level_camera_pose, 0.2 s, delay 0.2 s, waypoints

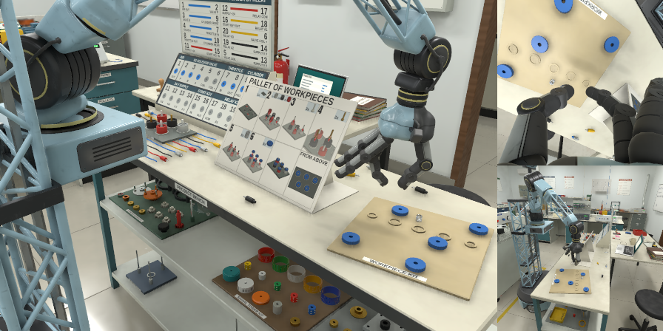R 325 434 897, -7 100 2, -98 -8 16, 21, tips 0 -23 176, 30 122 160, 0 21 178, -30 123 159. Base. Camera 566, 0 41 91, 100 1 0
R581608474493600502402492516021t500500500i500500500m500500500r500500500 B500500500

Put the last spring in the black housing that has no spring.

R601617478494600501401494514021i500504496r500502498 B501500500
